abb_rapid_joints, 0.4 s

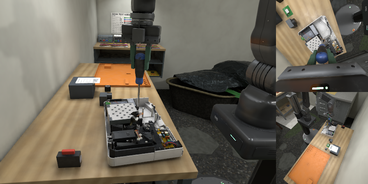R joints -8 25 85 0 71 116, 524 1 238, -1 0 -100, -95 30 1, 32. Torso joints 490. Camera 566 523 379, -7 -91 -41, -100 6 5
MoveAbsJ [-8.3,25.2,84.5,-0.2,70.8,115.8], vmax, fine, tool0;
g_MoveTo 32.2;
Set_torso [489.6];

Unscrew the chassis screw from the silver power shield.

MoveAbsJ [-8.3,25.6,85.4,-0.2,69.4,114.3], vmax, fine, tool0;
g_MoveTo 22.9;
